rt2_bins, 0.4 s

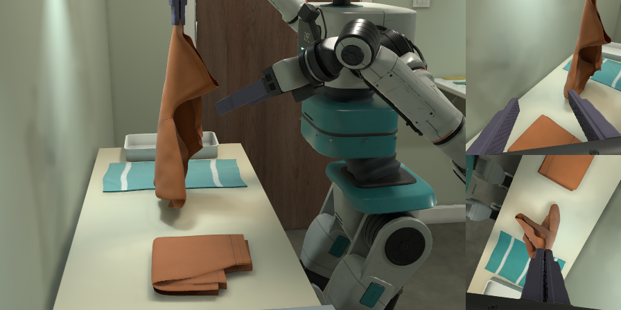R 450 1 1227, 1 0 -100, 96 29 1, 3. L 359 333 1106, 62 -62 -47, -71 -71 0, 81. Base. Camera 512 1385 1344, -13 -94 -30, -99 13 0

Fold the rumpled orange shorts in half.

0 126 125 122 127 129 157 252 128 128 128 128 128 128 94 128 128 128
